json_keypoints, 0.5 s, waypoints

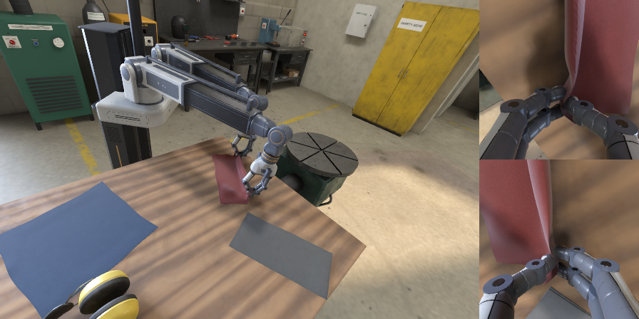R 589 -563 35, -20 -9 -98, 95 22 -21, 0, tips 0 -12 144, 12 1 145, -12 0 146. L 530 -333 32, -15 -16 -98, -96 -23 18, 0, tips 0 13 143, 12 0 145, -12 1 144. Camera 499 -1153 609, 3 80 -60, 99 7 14
{"right": {"points": [612.9, -552.3, 152.6, 579.8, -565.6, 37.6, 598.9, -561.2, 33.3], "thumb": [0.0, -11.7, 144.1], "index": [11.5, 1.5, 145.5], "middle": [-11.5, -0.1, 146.3]}, "left": {"points": [547.7, -314.2, 149.1, 520.2, -335.6, 33.9, 539.3, -331.0, 30.2], "thumb": [0.0, 12.9, 143.4], "index": [11.5, 0.1, 145.2], "middle": [-11.5, 1.4, 144.2]}}

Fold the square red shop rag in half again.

{"right": {"points": [622.5, -548.9, 152.4, 567.3, -568.1, 40.6, 641.8, -550.9, 27.8], "thumb": [0.0, -39.1, 145.7], "index": [11.5, 36.4, 146.6], "middle": [-11.5, 36.4, 146.7]}, "left": {"points": [557.2, -311.4, 149.3, 506.8, -339.3, 36.8, 583.4, -320.6, 26.0], "thumb": [0.0, 39.2, 145.9], "index": [11.5, -37.6, 146.9], "middle": [-11.5, -36.7, 146.6]}}
